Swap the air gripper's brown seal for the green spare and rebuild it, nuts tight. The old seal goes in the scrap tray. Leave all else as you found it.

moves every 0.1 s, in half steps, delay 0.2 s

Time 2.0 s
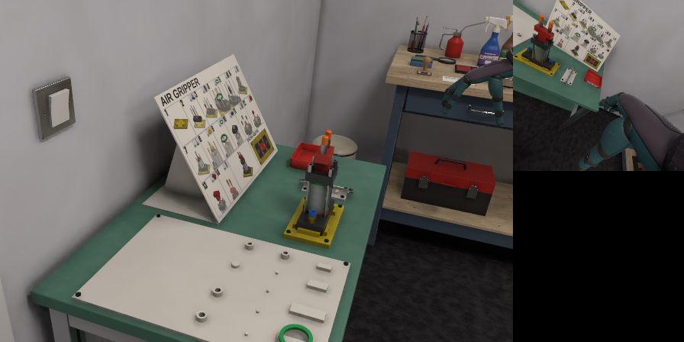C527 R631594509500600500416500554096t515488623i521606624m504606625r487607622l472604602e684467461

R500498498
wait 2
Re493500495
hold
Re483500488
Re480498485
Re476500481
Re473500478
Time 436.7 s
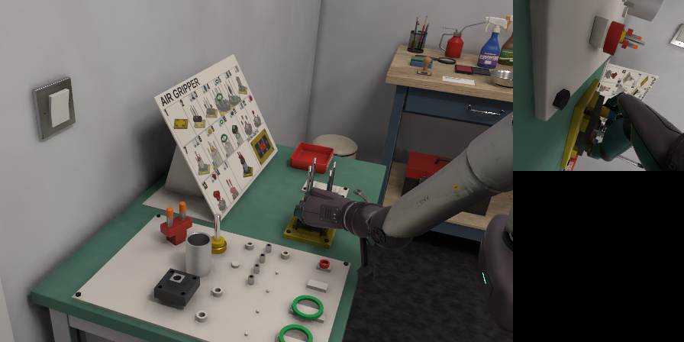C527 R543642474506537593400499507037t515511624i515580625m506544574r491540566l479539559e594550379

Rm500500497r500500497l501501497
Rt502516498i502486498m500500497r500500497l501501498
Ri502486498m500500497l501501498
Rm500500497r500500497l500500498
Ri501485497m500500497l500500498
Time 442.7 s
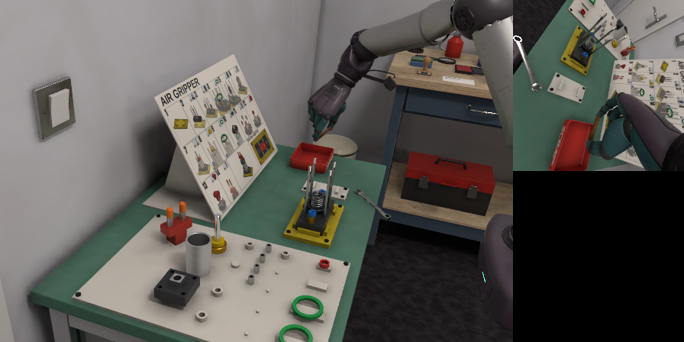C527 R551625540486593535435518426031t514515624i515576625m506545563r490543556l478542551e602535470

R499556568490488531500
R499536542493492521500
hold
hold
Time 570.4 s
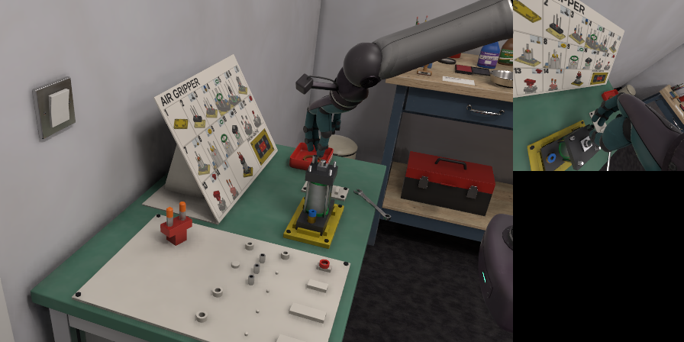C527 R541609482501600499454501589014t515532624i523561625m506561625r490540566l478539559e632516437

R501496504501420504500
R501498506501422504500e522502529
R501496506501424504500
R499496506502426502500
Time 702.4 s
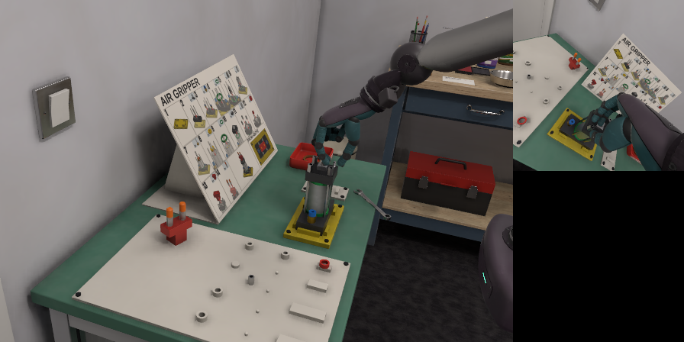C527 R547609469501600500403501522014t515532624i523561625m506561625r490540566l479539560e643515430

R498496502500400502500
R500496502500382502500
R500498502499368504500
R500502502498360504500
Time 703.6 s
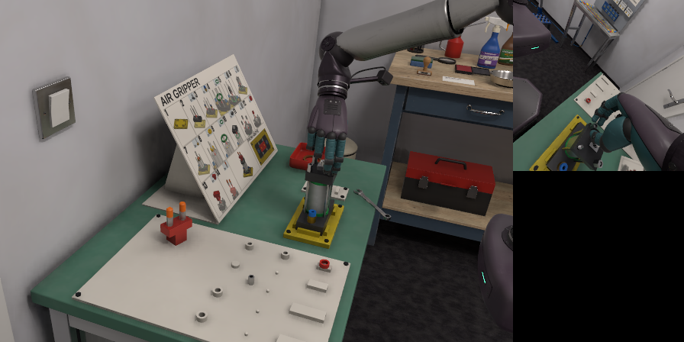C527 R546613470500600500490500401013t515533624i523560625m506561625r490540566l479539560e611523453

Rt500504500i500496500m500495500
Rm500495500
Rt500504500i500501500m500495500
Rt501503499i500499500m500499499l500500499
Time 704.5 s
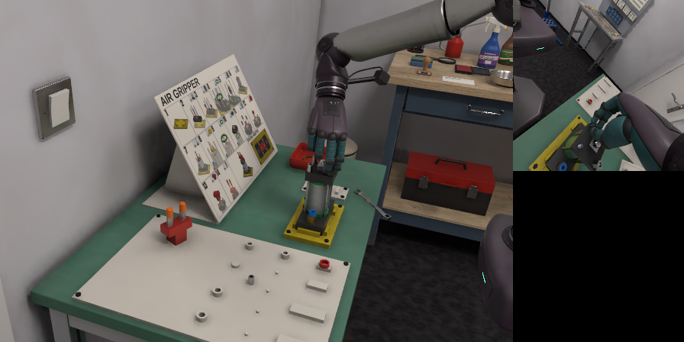C527 R546613470500600500487500401003t515538624i523557625m506554624r490540564l479539558e612523452

R504498501500638502500t501509497l500500498
R504500501500634502500t501510497i499496498m500497499r500500497l500500498
R504500501500622502500t501511496i499495498l500500498
R502500498500606502500r500501497l500501498
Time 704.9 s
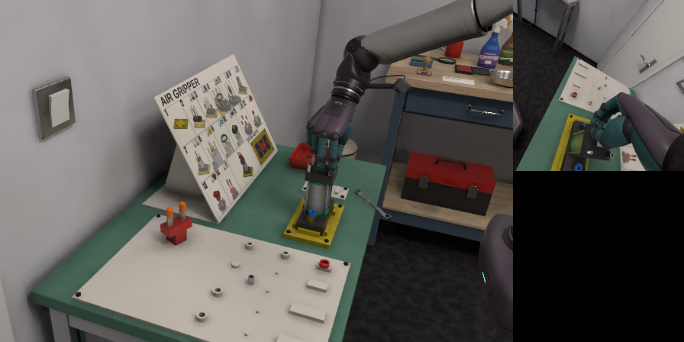C527 R546613469500600500428501430002t515537624i523556626m506553625r490540561l479539555e625517442

R502498498500592502500l500501498
R502498498500578502500m500496498r500501498
R502498498502568502500
R500498498502560502500r500501499l500501499
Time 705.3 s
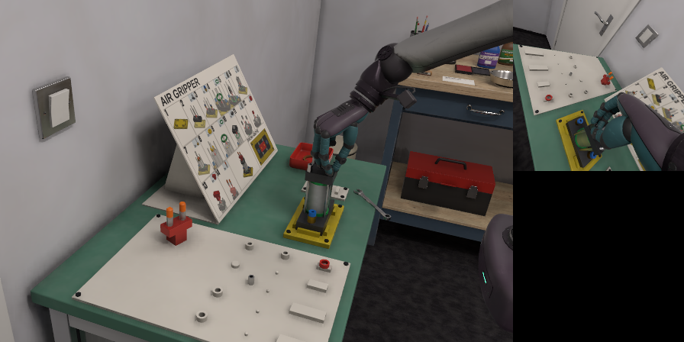C527 R547613469500600500402500481002t515538624i524556625m506553625r490541558l479540552e635515434

R500500498502556500500
R500500498500556500500
R500498498500556500500r500501499l500501499
R500498498500556500500
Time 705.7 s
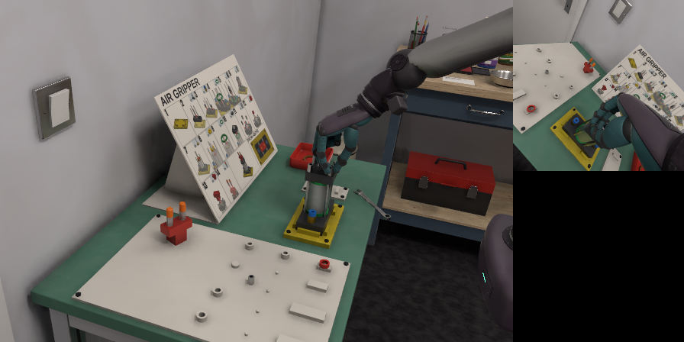C527 R547613469500600500401500515002t515538624i524556625m507553625r490541557l478541551e640515431

R500498498500554500500
R500500498500554500500
R500498498502554500500
R500500498502556500500
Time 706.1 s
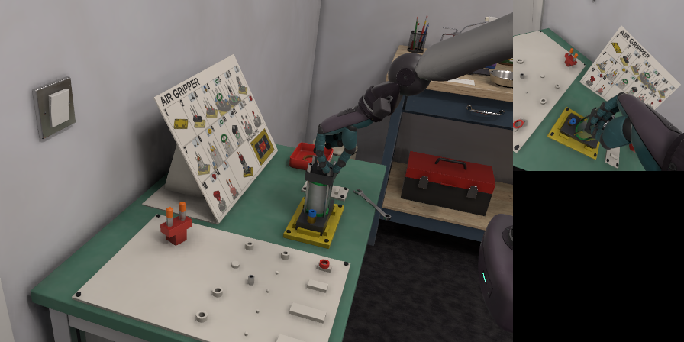C527 R547613469500600499410501545002t515538624i524556625m507553625r490542556l478542551e642515430

R500500500502556500500
R500500502500558500500
R500502502500562500500
R500502502500568500500
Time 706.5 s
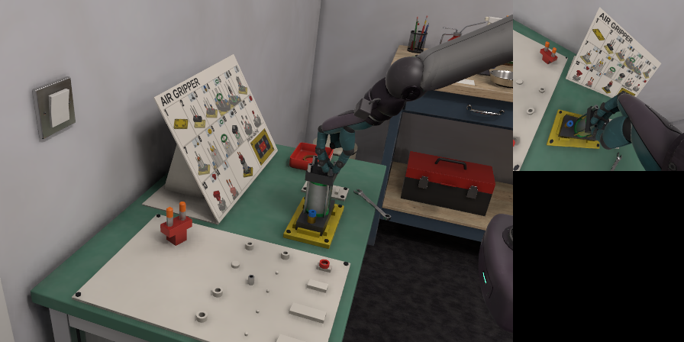C527 R547613469500600500427500569002t513538624i524556625m507555626r490542556l478542551e641515430

R498502502500578500500
R498500502500590500500
R498500502500604500500
R498500502500620500500t503511497i499495498r499501500
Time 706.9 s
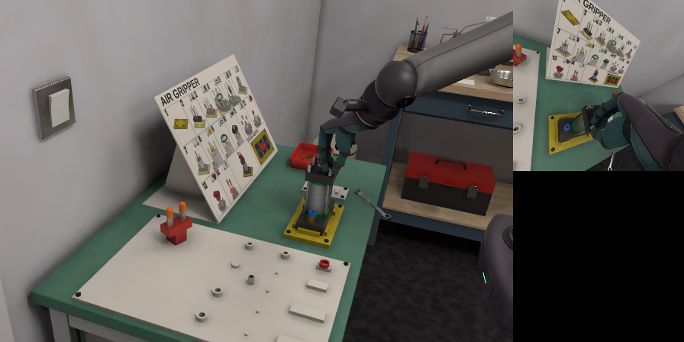C527 R547613469500600500458500591002t514538624i524556625m507553625r490542556l478542551e634515432

R498500502500634500500
R500500502500644498500
R500500502500648498500
R500500502498648498500
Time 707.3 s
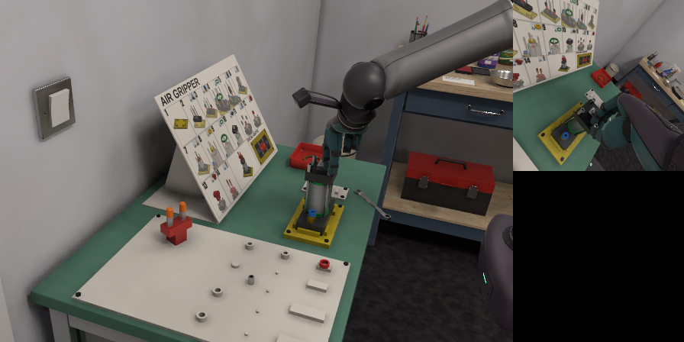C527 R546613469498600500522501598002t515537624i524555625m507553625r490543556l478542551e618518434

R500500502498632498500t502507498i499497499m500498499
R500500502498590498500t500501500i500499500m500499500
Rt500498500i500502500m500502500
Rt500496500i500504500m500504500
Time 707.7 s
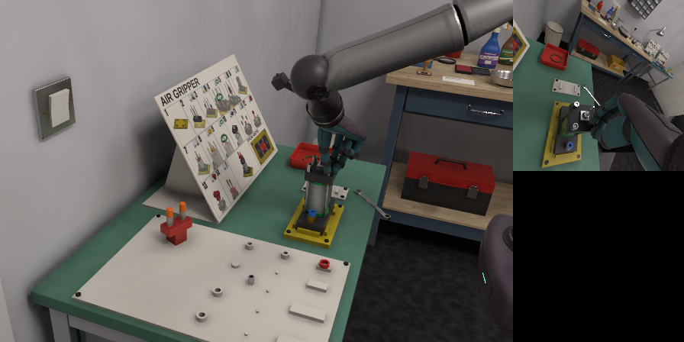C527 R546613469499600500584501555002t515537624i524556625m507553625r490543556l478542551e603524436

Rt500495500i500504500m500504500
Rt500497500i500503500
Ri500501500m500502500
hold
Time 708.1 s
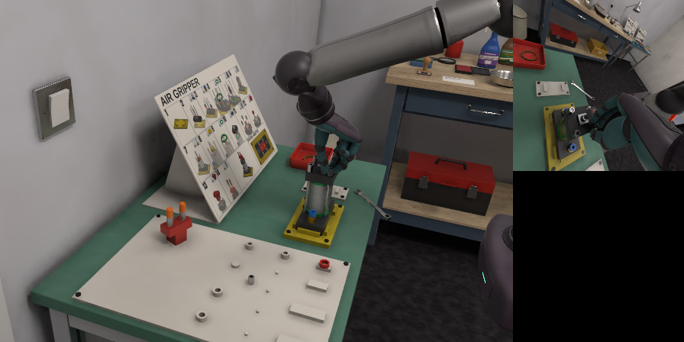C527 R546613469499600500590500543011t514533624i524560625m507558625r490543556l478542551e601525437

Rm500501499
hold
Rm500499500
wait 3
R504490501500484500500
R504482501500462498500
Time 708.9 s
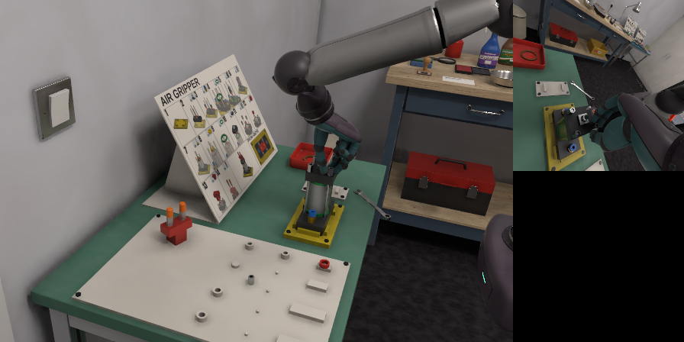C527 R546613469500600500590500543012t514533624i524560625m507559625r490543556l478542551e601525437

R506474501500424498500
R506474499500392500500
R506480499500370500500m500503500r500498503l501499503
R504488499500360500500i500501500r500497504l500499503
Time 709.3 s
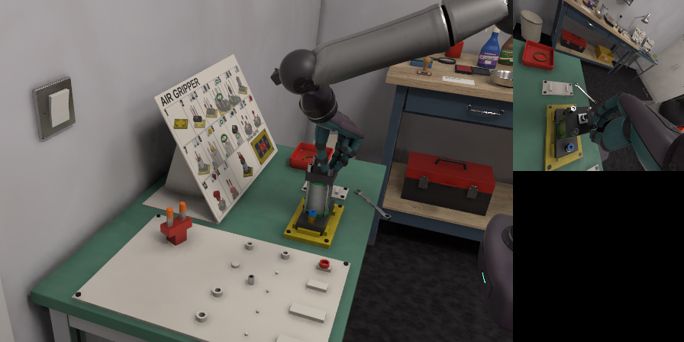C527 R546610469500600500577500564012t514533624i524560625m507558625r490543556l478542551e608522435

R504494501502358500500r500498507l501498506
R504496501502358500500t501500500l500499503
R504498501502360500500r500500504
R504498499502364500500l500500502
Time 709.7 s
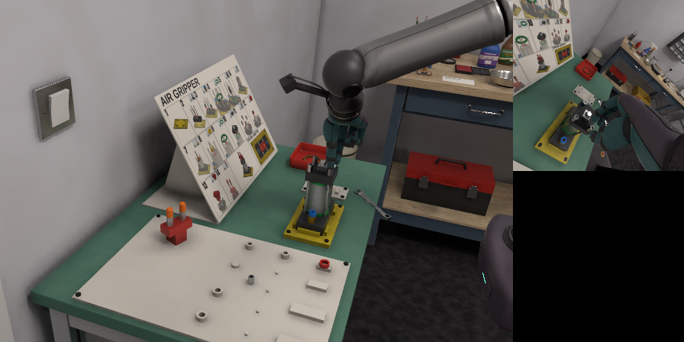C527 R546609469500600499512501599014t514533624i524561625m507561625r490540562l478540555e627516433

R504498501502380502500r500500502
R504498501500398502500r500500502
R504498502499412504500l501500502
R501496504499422504500
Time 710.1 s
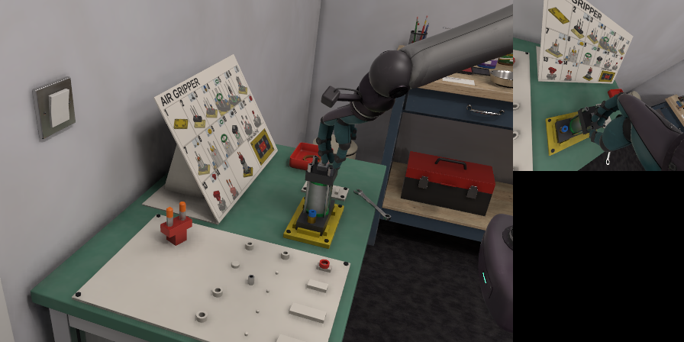C527 R547609469502600499444501583014t515533624i524561625m507561625r490540565l478540557e641515430

R501496506501430504500
R501496506502434502500l500499501
R501498506502434502500
R501498504500432502500
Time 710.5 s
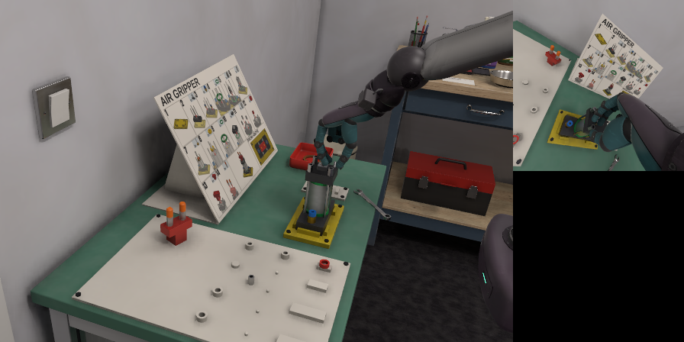C527 R547609469501600499414501552014t515533624i524561625m507561625r490540566l479540559e644515429

R500498502500430502500
R498496502500428502500
R498496502499420504500
R498496502499404504500
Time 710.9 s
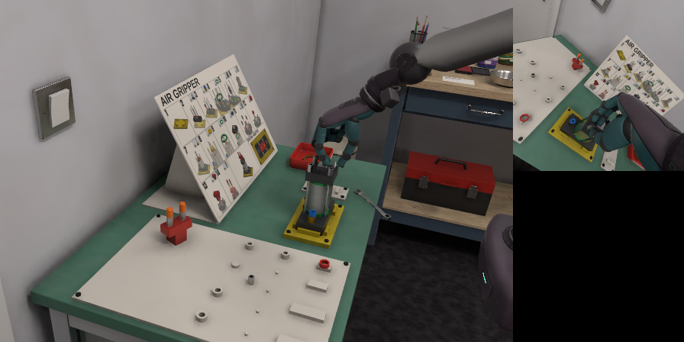C527 R547609469502600500402502517014t515533624i524561625m507561625r490540566l478539560e641515430

R498498502499384504500
R498498502499370504500
R500500502498362502500
R500508502498356502500
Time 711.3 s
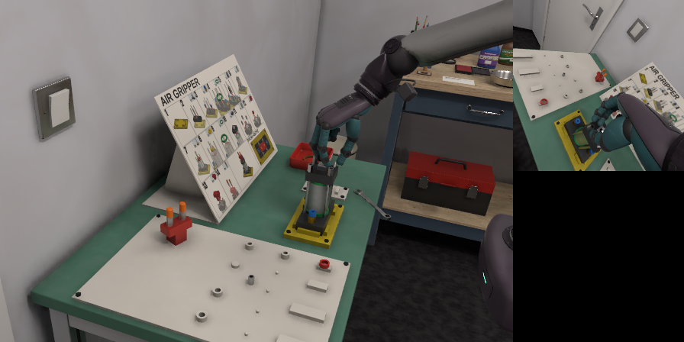C527 R547609469501600501406501465014t515533624i524561625m507561625r490540566l478539560e630516435

R502516500498360500500
R502524500498376500500
R504526501498400500500
R504518501498436498500
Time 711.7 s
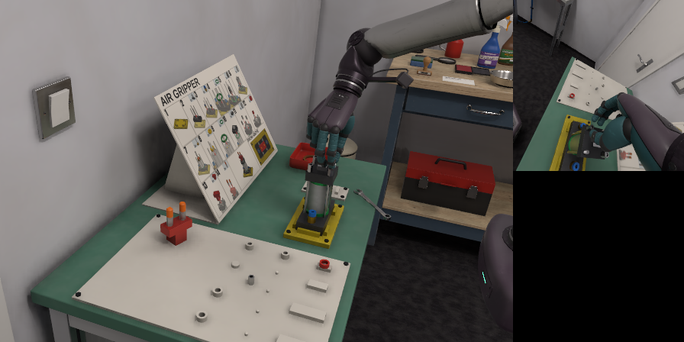C527 R546610469500600501457501410014t515533624i524561625m507561625r490540566l478539560e614521446

R504510501498466498500t500505500i500496500m500495500
hold
Ri500496500m500495500
Rt500504500i500495500m500494500
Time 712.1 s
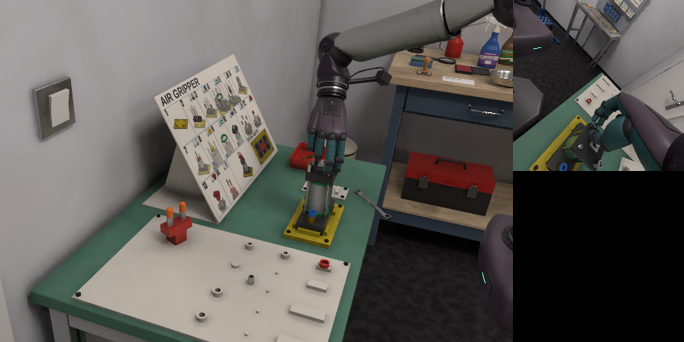C527 R546613469500600500491500400010t515535624i524560625m507559626r490540566l478539560e608524449

Rt500499500m500494500
Rt500502499i500499499m499499499
Rt500507498i499499499m499498498r500500499l501500499
Rt501512496i499498498m499497497r500500497l501500497
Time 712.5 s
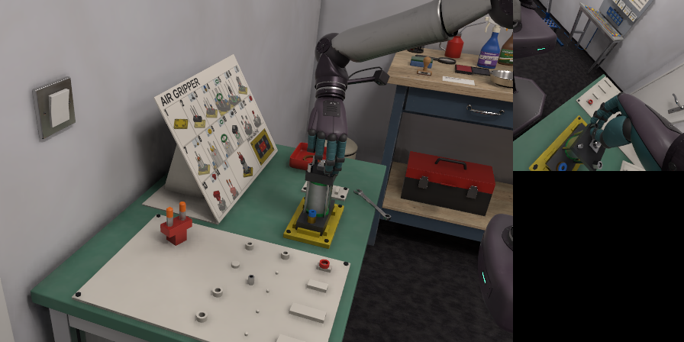C527 R546613469500600500492500400005t515536625i524556626m507554626r490540566l478539560e608524450

R502498502500514500500t501512496i499496498m500496497
R502498500500554500500i499494498m500495497r500500497
R502498498500598500500m500495498r500500497l501501497
R504498499502628502500m500496499
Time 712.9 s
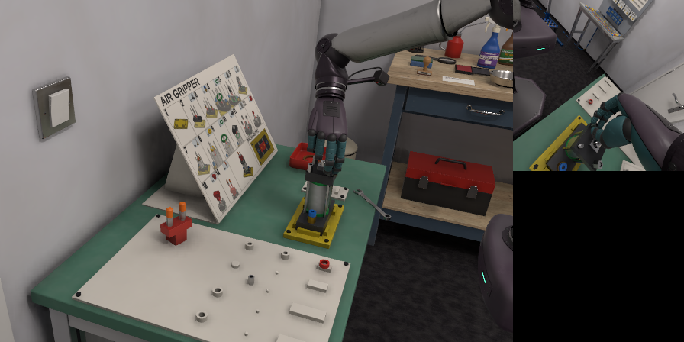C527 R546613470501600500488500401002t515539624i524557625m506554625r490540563l479539557e609523449

R504498499502638502500r500500497
R504498501500634502500r500501497l500500498
R502498500500622502500
R502498500500608502500r500501497l500500498
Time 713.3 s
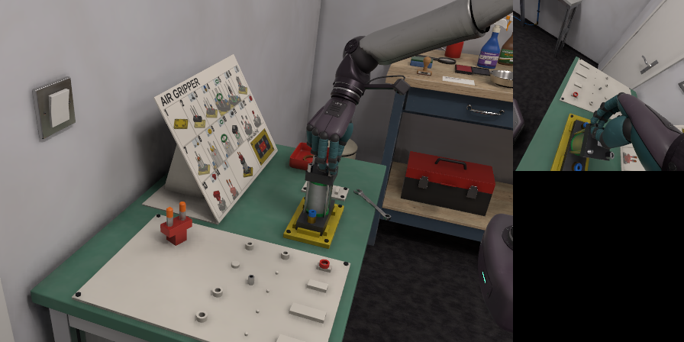C527 R547613469501600501429501429002t515538624i524556625m506554625r490540560l479540554e623517440

R502498500500592502500
R502498500500578502500
R500498500500568502500r500501499l500501499
R500498500502562500500
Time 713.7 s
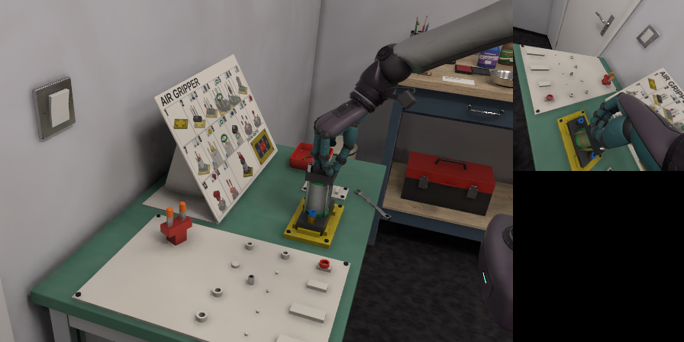C527 R547613469501600500402501480002t515538624i524556625m506554625r490541557l479540552e634515433

R500498500502558500500
R500498500502556500500r500501499l500501499
R500498500500556500500
R500498500500556502500t500508498i499496499m499497499
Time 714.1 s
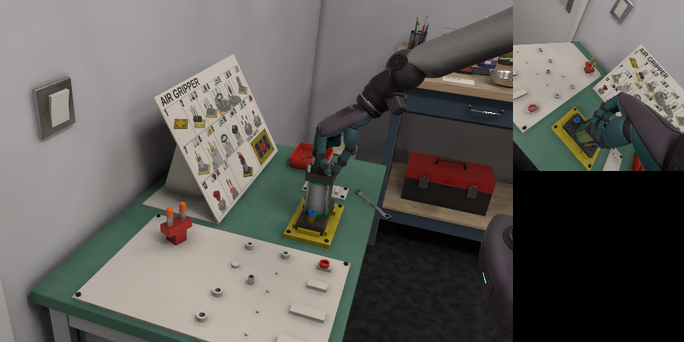C527 R547613469501600500401501515002t515538624i524556625m507554625r490542557l478541551e640515431

R500498500500556502500
R500498500500556502500
R500498500500556502500m500498499r499501500
R500500502500556500500m500497498
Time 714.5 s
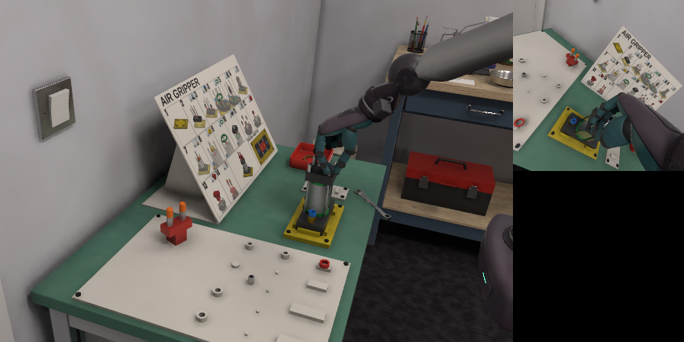C527 R547613469501600500410501543001t515538624i524555625m506554625r490542556l478542551e642515430

R500500502500558500500t502509497m500496497
R499502504500560500500t503510496m499494497
R501502504500564500500
R501504504498568500500t504511496i499499499m499493496
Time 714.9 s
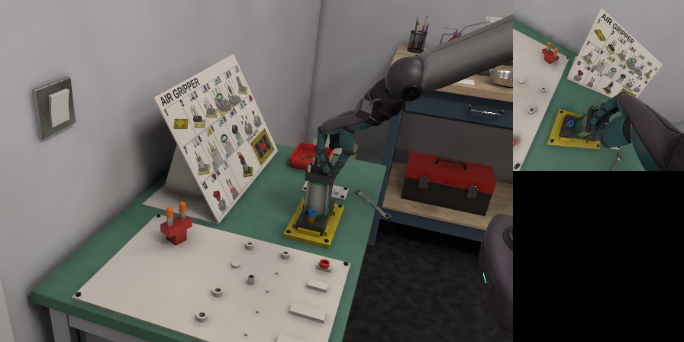C527 R547613468500600500426500568002t513538624i524554625m507556626r490543556l478542551e641515430

R501504504498578500500
R499502504498590500500
R500502502500604500500t499510497i499497499
R500502502500620500500
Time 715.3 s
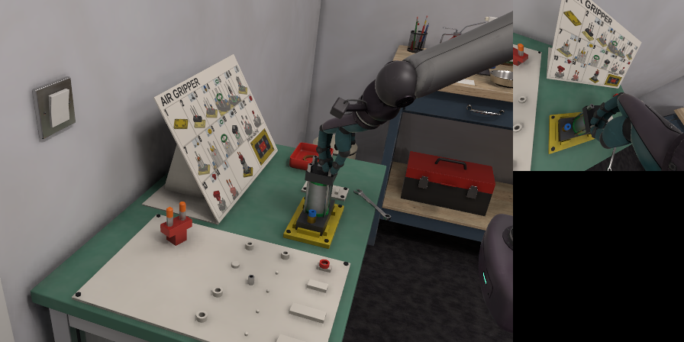C527 R547613469500600500456500590001t517539624i523555624m506554625r489543556l478542551e634515431

R500502502500634500500
R500502502500644498500
R502502502500648498500
R502502502498648498500
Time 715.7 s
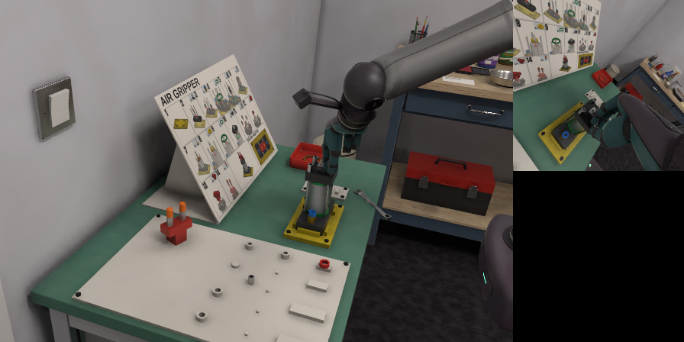C527 R546613469499600500520500598001t516538624i523554624m506554625r489543556l478542551e618518431

R502502502498636498500t500507498i500498500m500497499
R502502500498596498500t500501500i500499500m500499500
R502502500t500498500i500502500m500501500
Rt500496500i500504500m500503500
